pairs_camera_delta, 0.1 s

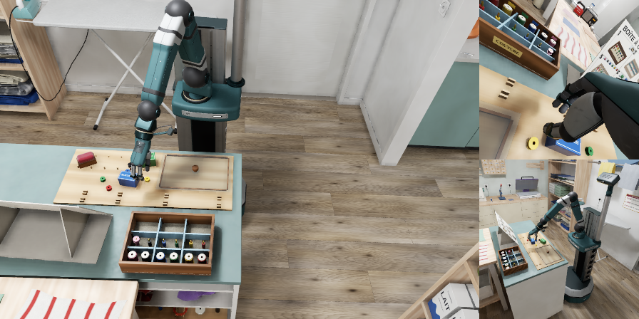R -354 50 1346, -6 68 73, -34 67 -66, 30, tips 15 24 124, 21 70 126, 4 69 125. Base. Camera 1133, 6 -68 -73

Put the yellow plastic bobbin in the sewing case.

position x=-1 y=-10 z=+25 rotation rx=+0.3 ry=+0.9 rz=+0.5 grip=-1 thumb thumb_x=+0 thumb_y=+0 thumb_z=+0 index index_x=-1 index_y=+0 index_z=+0 middle middle_x=+0 middle_y=-1 middle_z=+0 | base forward=+0 left=+0 turn_left=+0.0
